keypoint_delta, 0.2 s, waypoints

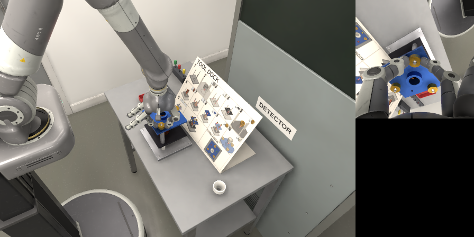R -69 792 669, 0 100 0, -100 0 4, 20, tips 0 -23 176, 30 123 158, 0 20 178, -30 126 156. Base. Camera 1792, 0 75 66, 100 1 0

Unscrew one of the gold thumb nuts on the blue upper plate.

R500498500486500500514500500t500504499i500501499m500494498r500500500 B500500500
